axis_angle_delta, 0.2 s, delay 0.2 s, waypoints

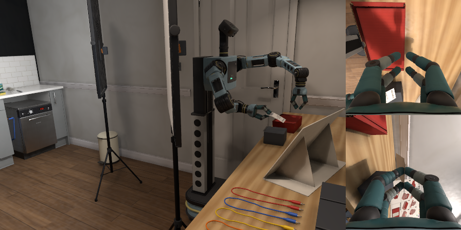R 397 -126 960, 99 -5 -12, 12 -1 99, 0, tips 19 -4 130, 19 8 130, -19 7 130, -19 -4 130. L 550 57 980, 0 0 -100, 99 -10 0, 9, tips 19 13 131, 19 -13 131, -19 -13 131, -19 13 131. Base. Camera 710 -1806 1392, -50 83 -25, 86 51 -4

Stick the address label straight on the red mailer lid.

right position: 0.6 4.7 -0.1; rotation: 0.05 -0.82 0.58 0.9; gripper: 0.1; thumb: 0.0 1.0 -0.6; index: 0.0 -1.6 -0.8; middle: 0.0 -1.7 -0.9; ring: 0.0 1.6 -0.9
left position: 0.0 0.0 0.0; gripper: 0.9; thumb: 0.0 0.0 0.0; index: 0.0 0.0 0.0; middle: 0.0 0.0 0.0; ring: 0.0 0.0 0.0
base: 0.0 0.0 0.0
